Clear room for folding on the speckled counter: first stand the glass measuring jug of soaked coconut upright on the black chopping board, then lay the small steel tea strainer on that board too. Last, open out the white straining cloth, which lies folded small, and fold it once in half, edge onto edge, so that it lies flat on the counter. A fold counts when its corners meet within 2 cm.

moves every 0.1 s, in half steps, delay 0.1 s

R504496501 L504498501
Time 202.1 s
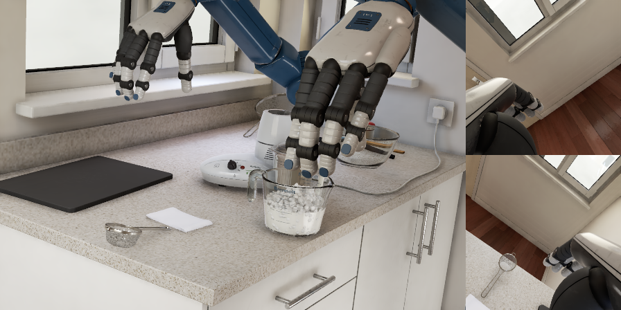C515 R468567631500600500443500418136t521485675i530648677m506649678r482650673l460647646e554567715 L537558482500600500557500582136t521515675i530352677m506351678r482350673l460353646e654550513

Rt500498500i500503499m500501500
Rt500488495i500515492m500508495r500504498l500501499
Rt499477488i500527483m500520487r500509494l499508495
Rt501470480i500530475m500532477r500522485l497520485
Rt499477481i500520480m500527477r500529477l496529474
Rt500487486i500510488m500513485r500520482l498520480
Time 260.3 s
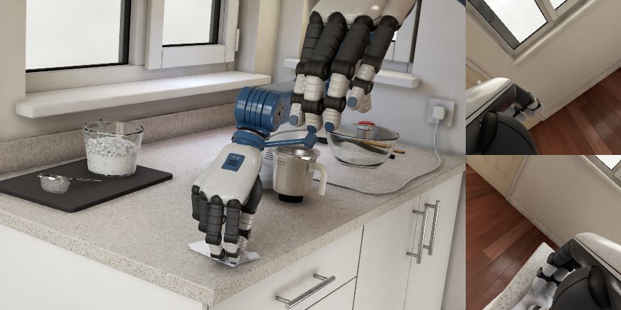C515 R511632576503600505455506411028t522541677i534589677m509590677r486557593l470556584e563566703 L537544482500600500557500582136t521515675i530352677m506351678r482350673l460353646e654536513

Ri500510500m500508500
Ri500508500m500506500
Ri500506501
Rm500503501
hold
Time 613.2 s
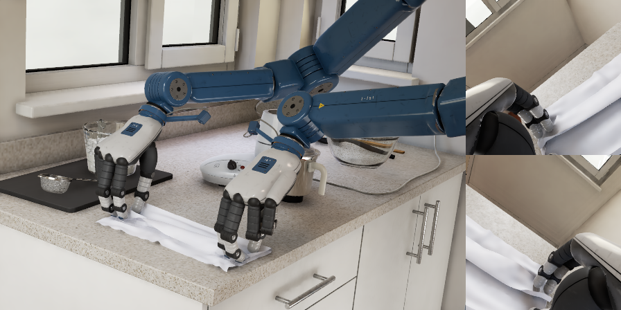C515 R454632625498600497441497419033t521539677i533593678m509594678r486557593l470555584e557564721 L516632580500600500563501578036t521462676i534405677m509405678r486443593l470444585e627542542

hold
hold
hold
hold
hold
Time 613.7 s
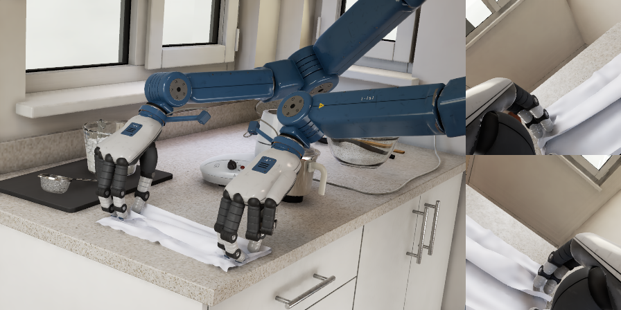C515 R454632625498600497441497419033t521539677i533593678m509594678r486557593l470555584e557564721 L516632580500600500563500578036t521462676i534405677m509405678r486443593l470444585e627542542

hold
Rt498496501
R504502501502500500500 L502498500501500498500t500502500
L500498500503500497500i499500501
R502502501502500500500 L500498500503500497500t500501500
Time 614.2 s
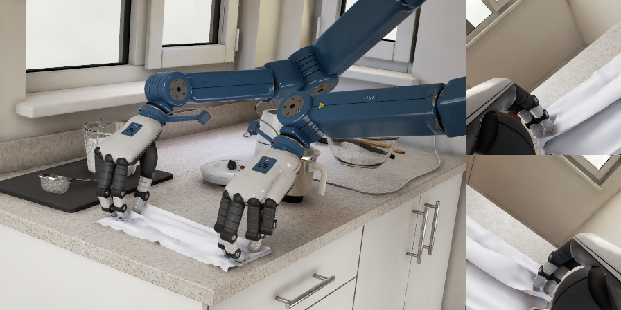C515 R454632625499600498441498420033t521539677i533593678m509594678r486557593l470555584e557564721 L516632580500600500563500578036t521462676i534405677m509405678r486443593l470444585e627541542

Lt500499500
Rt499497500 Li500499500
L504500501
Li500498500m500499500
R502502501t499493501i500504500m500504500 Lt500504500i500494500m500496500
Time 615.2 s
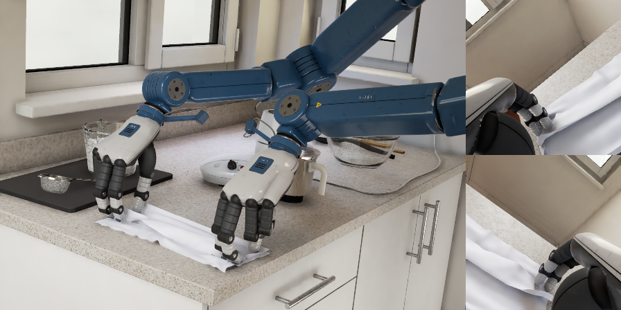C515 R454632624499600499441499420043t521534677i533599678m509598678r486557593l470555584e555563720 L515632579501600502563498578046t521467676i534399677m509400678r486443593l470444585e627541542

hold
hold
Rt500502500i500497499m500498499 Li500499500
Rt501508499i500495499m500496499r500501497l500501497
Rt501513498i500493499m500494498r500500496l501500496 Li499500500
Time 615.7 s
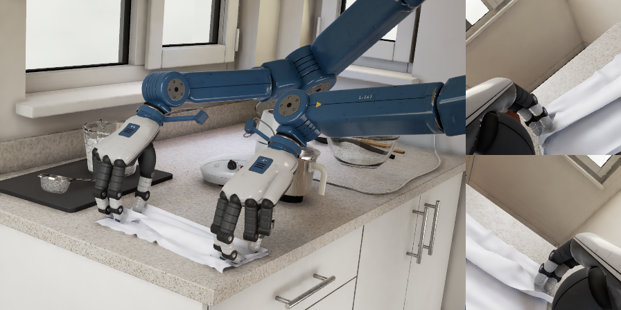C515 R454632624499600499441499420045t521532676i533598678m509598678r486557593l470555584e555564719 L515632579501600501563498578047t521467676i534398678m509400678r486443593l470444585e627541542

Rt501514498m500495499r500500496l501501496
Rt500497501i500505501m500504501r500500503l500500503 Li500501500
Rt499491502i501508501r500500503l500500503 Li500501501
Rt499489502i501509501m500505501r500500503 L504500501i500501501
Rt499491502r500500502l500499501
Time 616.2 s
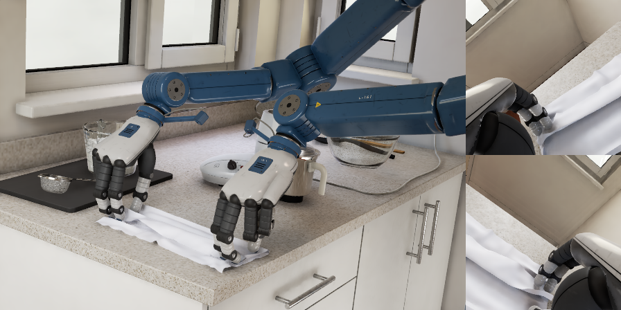C515 R454632624499600499441499420036t522540675i533597678m509597677r486557592l470556583e555564719 L515632579501600501563498578047t521467676i534399678m509400678r486443593l470444585e627541542

Ri500501500r500500501 Li500501500
Rt500493501i500498500l500500501
Rt500493501
hold
Li500501499
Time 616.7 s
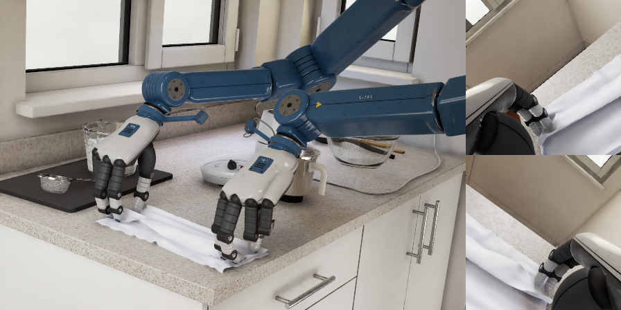C515 R454632624499600499441499420043t521535676i534600678m509598678r486557594l470555585e555564719 L515632579501600501563498578047t521467676i534399679m509400678r486443593l470444585e627541542

hold
L502500501
hold
hold
hold
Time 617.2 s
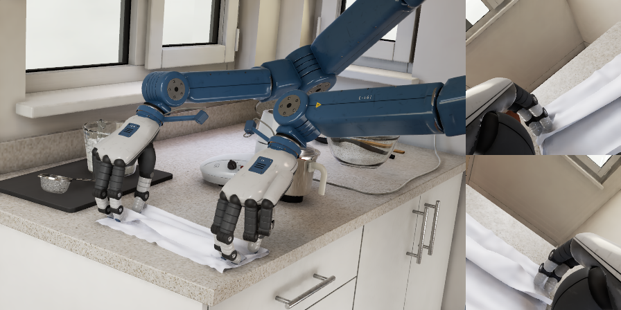C515 R454632624499600499441499420044t522534677i534599678m509598678r486557594l470556585e555563719 L515632579501600501563498578046t521467676i534400677m509400678r486443593l470444585e627541542

Li500500501
hold
hold
Rt499496501
hold
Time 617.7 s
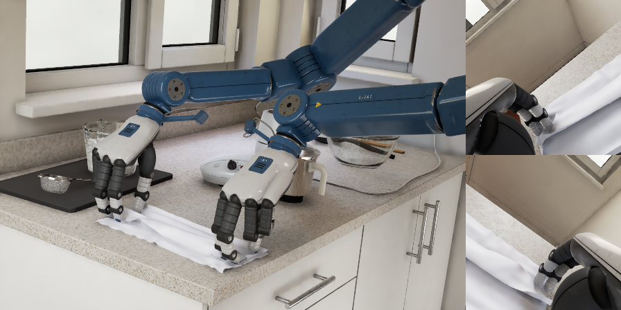C515 R454632624499600499441499420044t521533677i534599678m509598678r486557594l470556585e555563719 L515632579501600501563498578046t521467676i534401678m509400678r486443593l470444585e627541542

hold
Rt499497500
Li500499500
hold
hold
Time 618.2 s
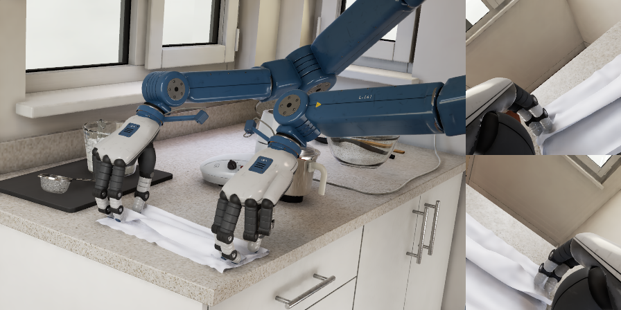C515 R454632624499600499441499420044t521533677i534599678m509598678r486557594l470556585e555563719 L515632579501600501563498578046t521467676i533401678m509400678r486443593l470444585e627541542

R504492501 L504490501
R504482501 L504480501e503508503
R504464501t500501500 L502464500e507514504
R504456501t500503500 L504460499e508514506
R504468501 L503470497e502508508
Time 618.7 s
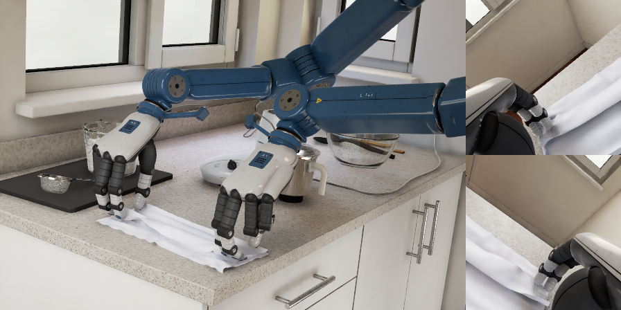C515 R454629624499600499441499420046t521531677i534599678m509598678r486557594l470556585e555563721 L515628579502600502563498578046t521467676i533400678m509400678r486443593l470444585e628543541

R504488499t500502500 L504490501
hold
L500498502
hold
R504496501
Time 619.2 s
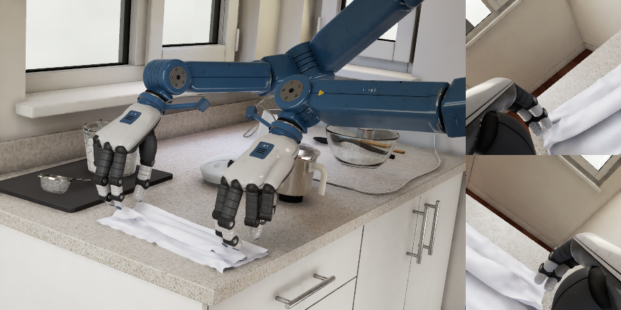C515 R454625624499600499441498419043t521534677i534599678m509598678r486557594l470556585e554562721 L515625579502600502563498578046t521467676i533400678m509400678r486443593l470444585e629544541

R507494504t500503500i500498500m500498500 L507496502t500498500i500503500m500501500
R514490515502500500500t500506500i500495500m500495500 L513490511502506501500t500495500i500506500m500505500e509514502
R521486528503500497500t500506500i500495500 L520484522506510500500t500492500i500506500m500508500e521530501
R528488536503502497500t500506500i500495500m500495500 L526486530506510499500t500491500i500506500m500505500e523540511
R530494538i500495500m500495500 L529494532502506500500t500497500i500506500m500505500e521540519
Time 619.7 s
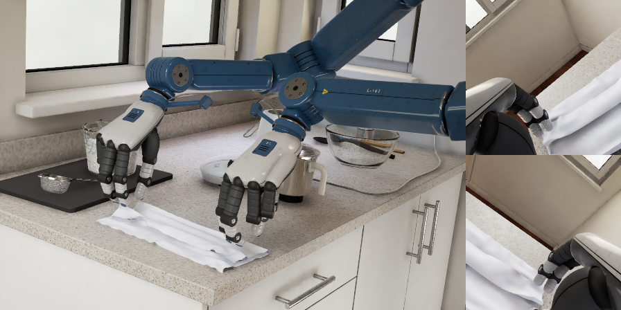C515 R456624627500600500441500419034t521540677i534595678m509594678r486557594l470556585e556560724 L517623581502600504566496575036t521462676i533405678m509405678r486443593l470444585e632547540

R528500536t500504499i499497500m500498500 L527500534t500497500m500504500
R522502530t501514496i499493498m500494498r500501497l501500497 L522502530500502500500t500497499i500503499m500502499l500500499
R512500515t500502500i500498500m500499500r500501500l501500500 L513502517t501487497i499506498m500505498r499499497l500500497
Rt500505499i500497499m500497499r500500498l500500498 L505500503t500499500i500499500m500501500r500500501l500501500
Rt499493502i500502501m500502501r500499502l500500501 Lt500498500i500501500m500501500r499500500l501500500
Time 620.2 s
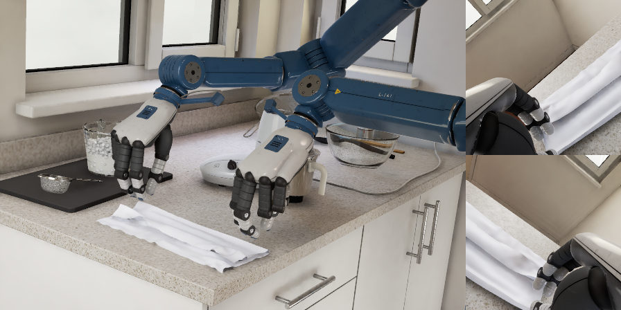C515 R462624636500600500440500420015t522551675i533587677m509587677r486558592l470556583e562560730 L522623589502600504568496573020t522453675i533413677m509411677r486443592l469444583e636554543

Rl500500501 Lt499506502i501497501m500498502r500500502l501500502
Lm500499501
hold
hold
hold
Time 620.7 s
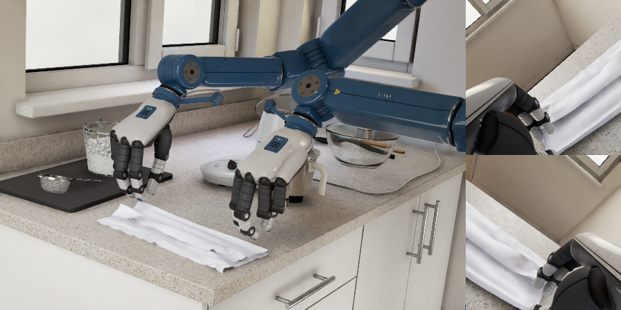C515 R461624635501600501440501420023t521544677i533589678m509589678r486557594l470556584e562559730 L522623589502600505568495573024t521456677i534411678m509411678r486443594l470444585e636554542

hold
Le487482497
Le481470490
Le479466489
R502500501 L502500501
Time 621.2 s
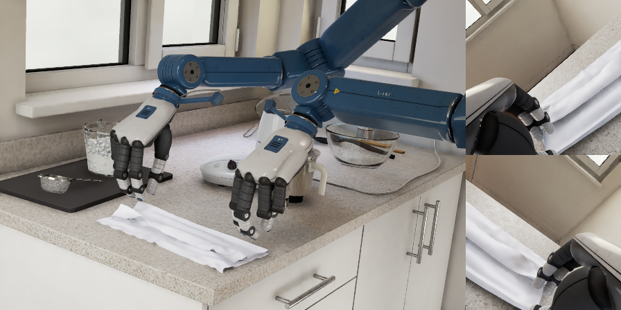C515 R461624635501600501440501420023t521544677i533589678m509589678r486557594l470556584e562559730 L522623588502600505568495573024t521456677i534411678m509411678r486443594l470444585e634551541

R503510503 L502510501498498500500
R505518503 L502520501e489496515
R504522501500498500500 L502524501496498501500e489496515
R504520499 L500522502497498503500e492502518
R504520499 L502522501497498503500
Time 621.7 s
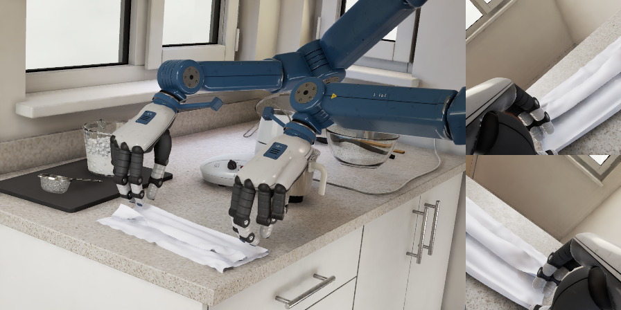C515 R461628636501600501440501420023t521544677i533589678m509589678r486557594l470556584e562560730 L522627589502600503567497574024t521456677i534411678m509411678r486443594l470444585e632548541

R504516501 L504518499
R504512501 L504512501e492496510
R504508501 L504508501e487488505
R502504501 L502502501500500500500
hold
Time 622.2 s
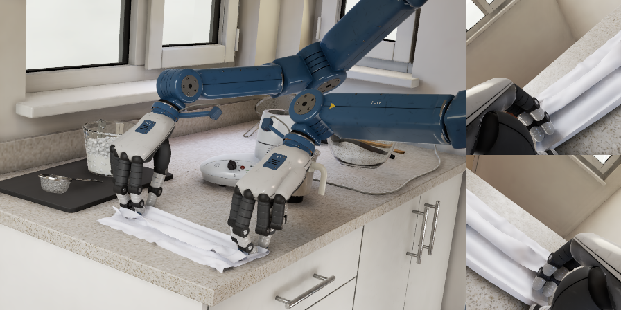C515 R462632635501600501441501419023t521544677i533588678m509589678r486557594l470556584e563562728 L522632589500600501566499575024t521456677i534411678m509411678r486443594l470444585e632548543

hold
Rt501499500i501501500
Ri501502500
hold
Li500499500
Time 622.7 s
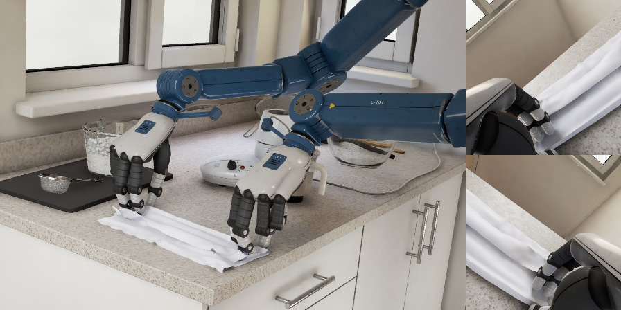C515 R461632636501600501441501419024t521544677i534588678m509589678r486557594l470556584e563562728 L522632589500600501566499575024t521456677i534411678m509411678r486443594l470444585e631548543

hold
hold
Rt500499500i500502501
Lt500499500i500498501
R507500502t500504500i500498500m500497500 L504500501t500496500i500502501m500504500
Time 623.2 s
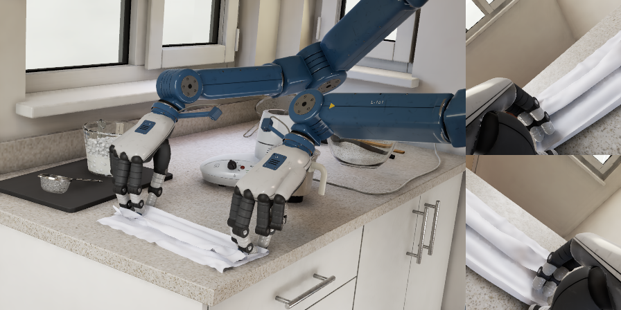C515 R461632636501600501441501419024t522544677i534589678m509589678r486557594l470556584e563562728 L522632589500600501566499575024t521456677i534411678m509411678r486443594l470444585e631548543

R508502506t500505500i500496500m500496500 L507500504t500494500i500504500m500505500
R508502508t500505500m500495500 L510500508t500495500i500506500m500505500
R509502510t500505500i500496500m500495500 L511502510t500495500i500506500m500505500
R511502510t499504500i500496500m500495500 L510500508t500495500i500505500m500505500
R511500510t499504500i500496500m500495500 L510500508t500495500i500506500m500505500
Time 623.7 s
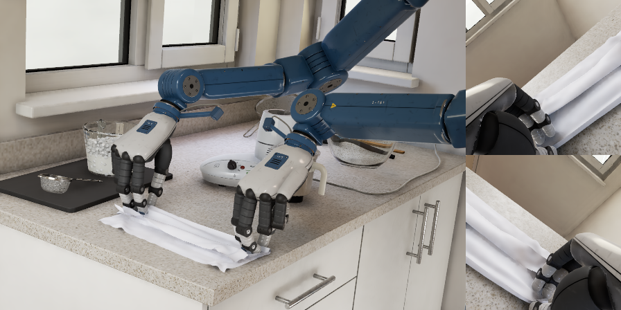C515 R462632637501600501441501419013t522550676i534584678m509584678r486557594l470556584e564561729 L523632590500600501566499575011t521450677i534417678m509417678r486443594l470444585e632548543

R508500508t500503500i500496500m500495500 L508500506t500495500i500506500m500505500
R506500507t500503500i500496500m500495500 L507500504t500495500i500506500m500505500
R505500505t500504500i500496500m500495500 Lt500495500i500506500m500505500
Ri500495500m500495500 L505500503t500495500i500507500m500505500e501510512
Rt500504500i500495500m500495500 Lt500495500m500505500e503514514
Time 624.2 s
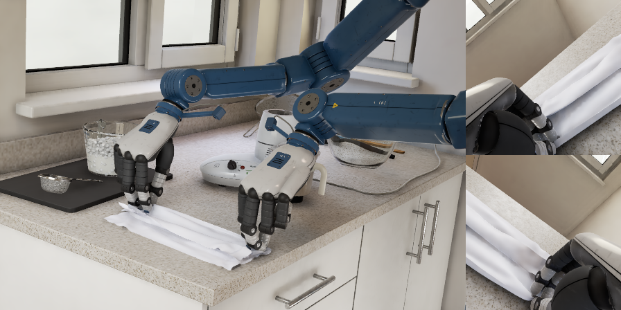C515 R463632638501600501441501420000t522556677i534578678m509576678r486557594l470556584e565561731 L524632591500600501566499575000t521442677i534425679m509425678r486443594l470444585e632549543

R504500501t500505500i500495500m500495500 Lt500495499i499504499m500503499
Rt500501500i499494500m500498500 Lt501490497i498506498m499505498r500500497l500500497
Rt500505498i499498499m499496498 Lt501485495i497508497m499507497r500500496l501500496
Rt500511496i498496498m499494497r500501497l500500498 Lr500500496
Rt501515496i498495498m499492497r500500496l501500496 Lr500500496l501499496
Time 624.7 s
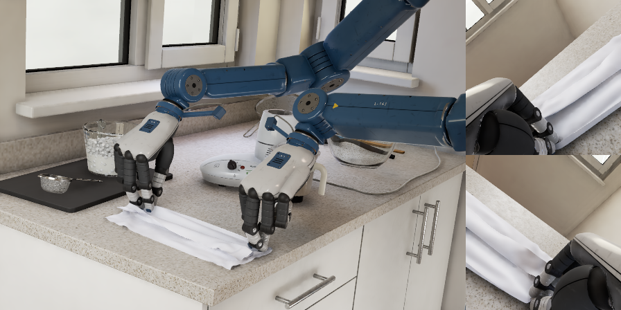C515 R463632638501600501441501420000t522555678i534572678m509573679r486557594l470556584e565561731 L524632591501600501567498575000t521440677i534430678m509429678r486443591l470444582e633550543

Rt501516495i499494498m499492496r500500496l501501496 Lr500500496
Rr500500496l501501496 Lr500499496l501499497
Rr500500496l501501496 Lr500499496l500499497
Ri498494498r500501496 Lr500499496l500499497
Rr500501496l500501497 Lr499499496l500499497
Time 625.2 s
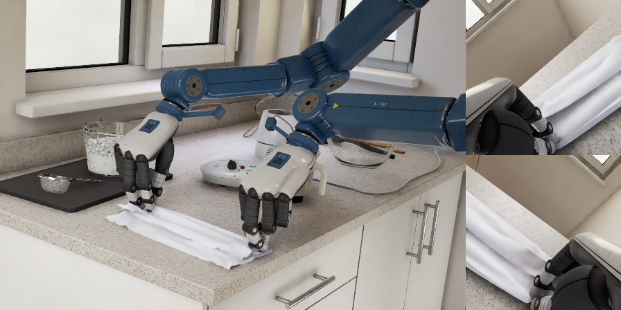C515 R463632638501600501441501420000t521556677i534572678m509572679r486557588l470557579e565561731 L524632591501600501567498575000t521440677i534429678m509429678r486442586l470443577e633550543

Rr500501496l500501497 Lr499499497l500499497
Rr499501496l500501497 Lr499499497
Rr499501497l500501497 Lr500498498l500499498
Rr499502498 Ll500499499
Rl500501499 Lr500498499
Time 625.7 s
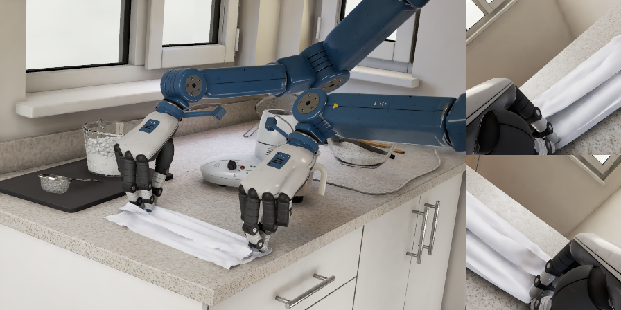C515 R463632638501600501441501420000t521556677i534572678m508572679r486558581l469558573e565561731 L524632591501600501567498575000t521440677i534429678m509429678r486441580l469441572e633550543

Rr500502499
Rr500502499
hold
hold
hold
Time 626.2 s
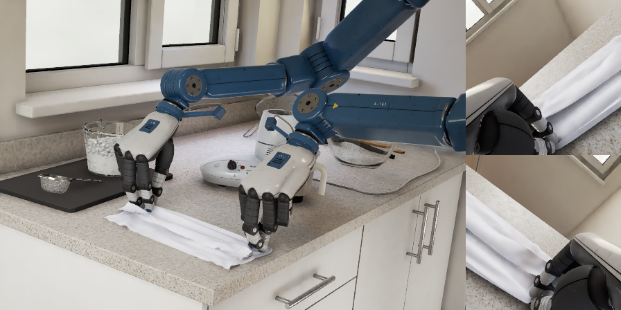C515 R463632638501600501441501420000t521556677i534572678m508572679r486561580l469560572e565561731 L524632591501600501567498575000t521440677i534429678m509429678r486439579l469440572e633550543

hold
hold
hold
hold
hold
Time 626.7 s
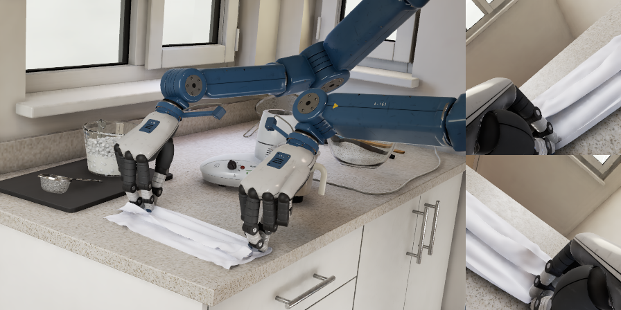C515 R463632638501600501441501420000t521556677i534572678m508572679r486561580l469560572e565561731 L524632591501600501567498575000t521440677i534429678m509429678r486439579l469440572e633550543

hold
hold
hold
hold
hold
